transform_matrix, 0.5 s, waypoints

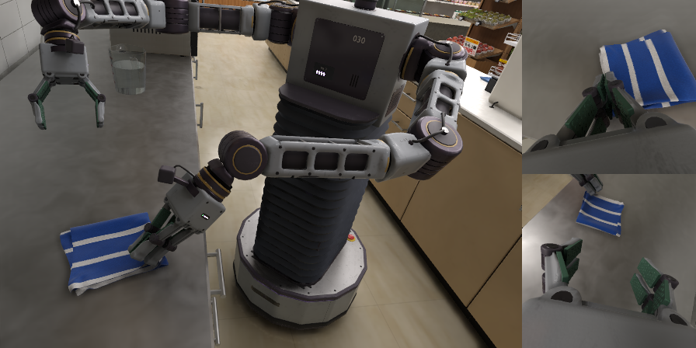R 785 -276 1006, 36 54 -76, 86 -51 5, 90. L 849 10 891, 67 -29 -69, -40 -91 0, 1. Camera 1114 354 1346, -73 -41 -55, -56 82 13
right matrix: 0.360 0.861 0.359 0.785 0.676 -0.506 0.536 -0.276 0.643 0.050 -0.765 1.006; gripper: 0.090
left matrix: 0.628 -0.404 0.666 0.849 -0.279 -0.915 -0.292 0.010 0.727 -0.003 -0.687 0.891; gripper: 0.001

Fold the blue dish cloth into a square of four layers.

right matrix: 0.361 0.861 0.358 0.785 0.676 -0.506 0.535 -0.276 0.642 0.049 -0.765 1.006
left matrix: 0.627 -0.404 0.666 0.844 -0.279 -0.915 -0.292 0.012 0.727 -0.003 -0.687 0.892; gripper: 0.000
